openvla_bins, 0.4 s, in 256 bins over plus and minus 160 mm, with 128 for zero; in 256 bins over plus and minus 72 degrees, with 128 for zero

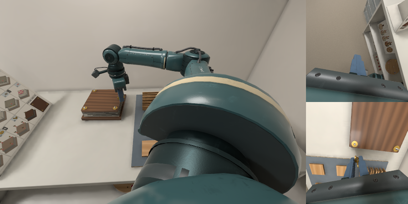R -152 -20 644, -1 77 64, -35 -60 72, 13. L -468 331 98, -33 60 72, 44 -58 69, 0. Base. Head -64 40. Camera 519, 0 -77 -64

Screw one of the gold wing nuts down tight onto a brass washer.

102 136 124 128 126 126 19 128 128 128 128 128 128 0 128 128 128 128 128
